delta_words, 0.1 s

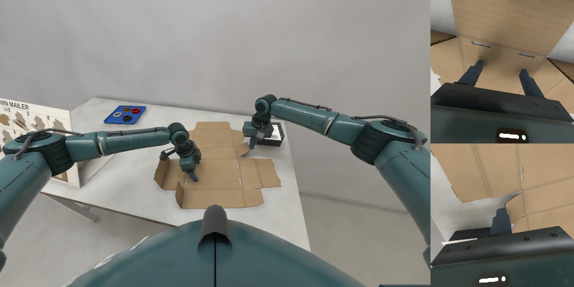R 165 466 454, -7 100 0, -100 -7 -1, 0. L -82 513 357, 20 98 0, -1 0 100, 79. Base. Head 0 45. Camera 529, 0 70 71, 100 0 0

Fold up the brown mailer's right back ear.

R left 27 up 5 away 1 tipleft 7 open 1 L down 16 tipaway 0 B500500500
